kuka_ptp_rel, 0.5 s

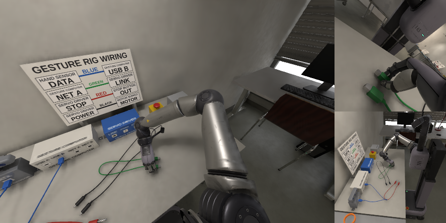R joints 112 36 47 104 149 80 66, 324 -92 21, -23 -5 -97, -90 40 19, 10, tips 13 28 105, 20 51 105, 5 50 105, -8 34 54. Torso joints 680. Base. Camera 122 -44 558, 62 -37 -69, -51 -86 0

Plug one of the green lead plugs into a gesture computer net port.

PTP_REL {A1 4.51, A2 1.57, A3 1.28, A4 1.79, A5 2.32, A6 3.25, A7 2.12}
GRIP(0.0)
SET_thumb({thumb_x 0.2, thumb_y 4.3, thumb_z -3.4})
SET_index({index_x 0.3, index_y -3.4, index_z -1.7})
SET_middle({middle_x -0.3, middle_y -2.3, middle_z -1.8})
SET_ring({ring_x 0.0, ring_y 0.1, ring_z -3.0})
